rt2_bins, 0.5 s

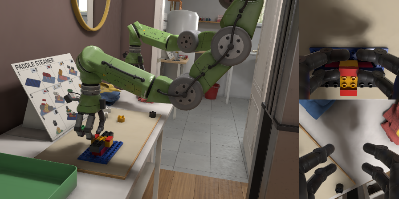R 519 -391 136, 0 0 -100, -57 -82 0, 44, tips 19 -30 146, 18 30 147, -18 29 147, -18 -30 146. L 512 170 56, 0 0 -100, -4 -100 0, 8, tips 19 17 127, 18 -7 125, -18 -21 130, -18 21 130. Base. Camera 166 985 433, 18 -95 -26, -98 -20 6

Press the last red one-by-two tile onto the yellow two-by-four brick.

0 128 128 128 128 128 128 167 128 128 128 128 128 128 128 128 128 128 128 128 128 128 132 128 128 128 194 128 136 130 128 115 131 128 115 132 128 142 132 128 128 128
